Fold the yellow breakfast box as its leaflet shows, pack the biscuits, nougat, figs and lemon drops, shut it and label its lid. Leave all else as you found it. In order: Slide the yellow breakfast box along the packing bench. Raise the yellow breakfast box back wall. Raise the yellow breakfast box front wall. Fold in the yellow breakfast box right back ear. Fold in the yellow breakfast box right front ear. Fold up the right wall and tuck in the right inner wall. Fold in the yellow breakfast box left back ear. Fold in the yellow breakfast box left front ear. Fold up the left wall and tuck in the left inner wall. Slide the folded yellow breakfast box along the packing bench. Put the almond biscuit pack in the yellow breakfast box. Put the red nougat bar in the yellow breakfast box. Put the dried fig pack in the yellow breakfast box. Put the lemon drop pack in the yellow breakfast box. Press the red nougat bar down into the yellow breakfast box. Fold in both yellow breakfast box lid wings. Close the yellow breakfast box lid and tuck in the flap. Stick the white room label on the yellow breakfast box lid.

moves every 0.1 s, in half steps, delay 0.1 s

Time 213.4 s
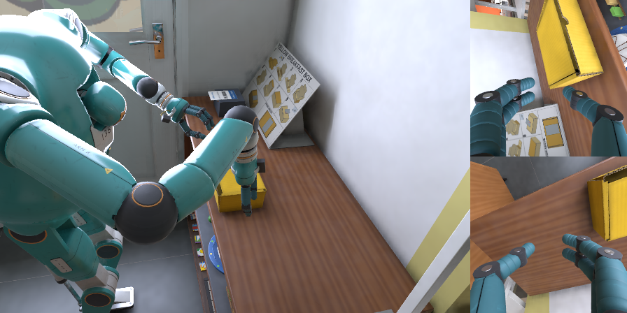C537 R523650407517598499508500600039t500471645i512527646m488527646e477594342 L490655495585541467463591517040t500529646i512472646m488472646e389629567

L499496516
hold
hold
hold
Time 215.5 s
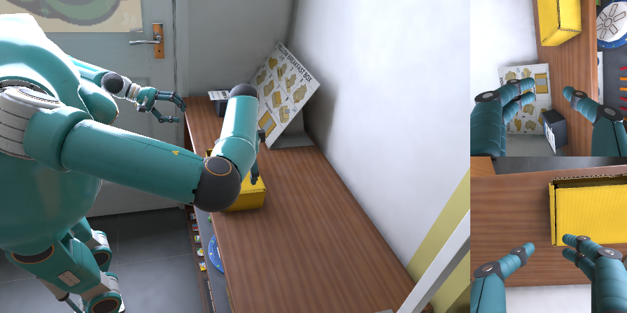C537 R525650436517598504477500597039t500471645i512527646m488527646e501594360 L465653514592539496461592504040t500529646i512472646m488472646e343627547

L497508590500488491500
L495512603500486491500
L493514597500486491500
L494514596500486491500
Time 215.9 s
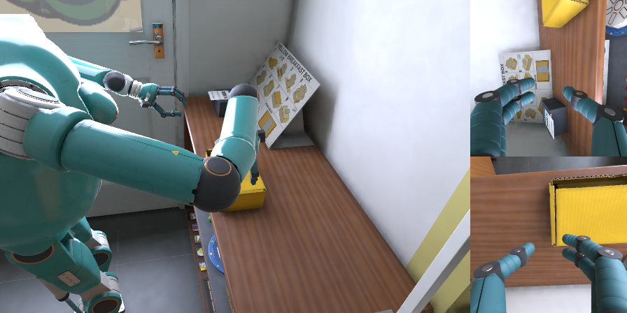C537 R525650436517598504477500597039t500471645i512527646m488527646e501594360 L465655529594535503465594501040t500529646i512472646m488472646e338625546

L493514597500484491500
L495512598500484491500
L497514599500486491500
L502514598501486489500
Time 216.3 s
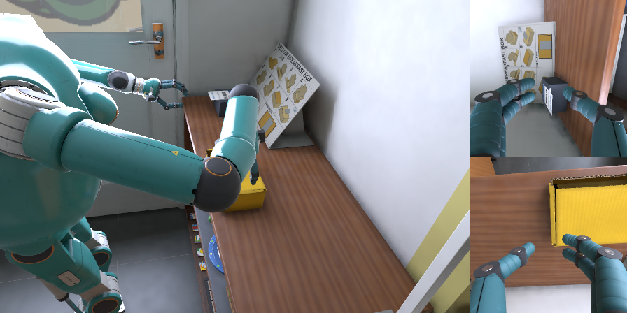C537 R525650436517598504477500597039t500471645i512527646m488527646e501594360 L463658551595528513472596497040t500529646i512472646m488472646e334627543

L508516594500486491500
L526520581499488493500
L547524562500492496500
L564530542
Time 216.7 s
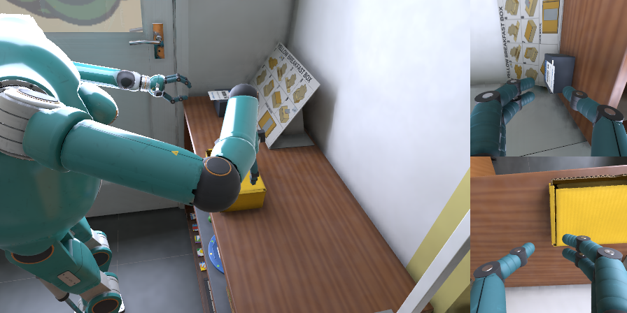C537 R525650436517598504477500597039t500471645i512527646m488527646e501594360 L466661572595522522479598495040t500529646i512472646m488472646e340632542

L568530526
L543520513500498500500
L514506503
hold
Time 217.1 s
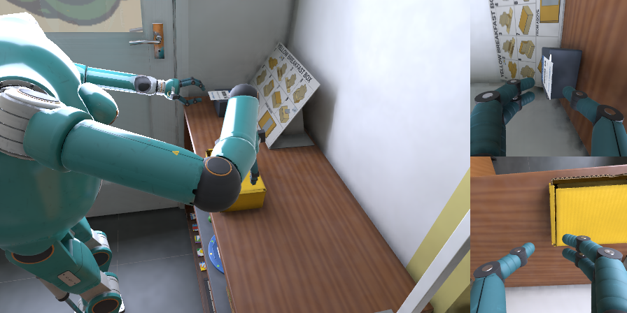C537 R525650436517598504477500597039t500471645i512527646m488527646e501594360 L479667578595521524480598495040t500529646i512472646m488472646e354636543

hold
L513504505t500496500i500504500m500504500
L530508507t500495500i500505500m500505500
L535510507t500495500
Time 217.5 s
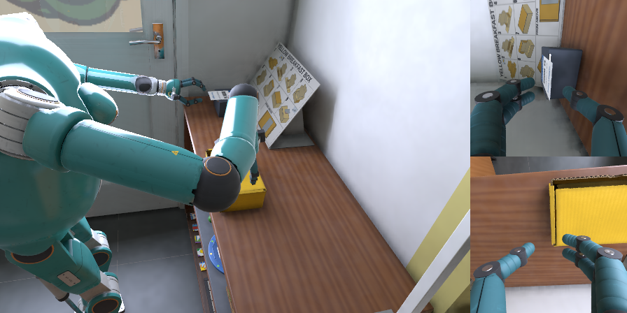C537 R525650436517598504477500597039t500471645i512527646m488527646e501594360 L480667579595521524480598495039t500529646i512473646m488473646e356636543

L535510507t500495500i500505500m500505500
L534508508i500502500m500502500
L532508507t500491497i500507498m500507498
L520506506t500497500i500502500m500502500
